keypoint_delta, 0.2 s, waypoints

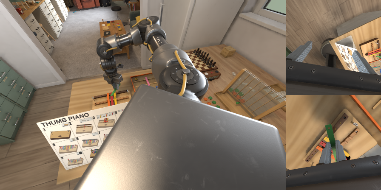R -187 565 508, 0 100 0, 93 0 -36, 13. L -568 217 59, 0 100 0, 41 0 91, 110. Head -66 52. Camera 1467, 0 79 62, 100 0 0

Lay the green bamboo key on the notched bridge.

R479500486511501493489501508 L500500500 E501500
